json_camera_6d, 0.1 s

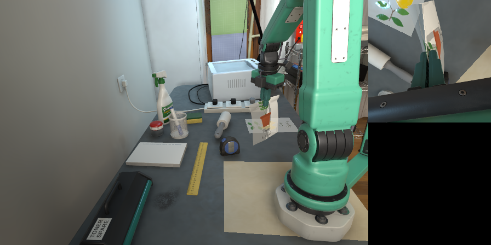R 309 -77 870, 9 85 52, 53 40 -75, 2. Camera 490, -9 -90 -42
{"arm": {"position": [0.309, -0.077, 0.870], "rotation": [0.842, -0.346, 0.414, 0.532, 0.398, -0.747], "gripper": 0.002}}

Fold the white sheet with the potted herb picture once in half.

{"arm": {"position": [0.300, -0.082, 0.883], "rotation": [0.928, -0.273, 0.255, 0.364, 0.501, -0.785], "gripper": 0.003}}
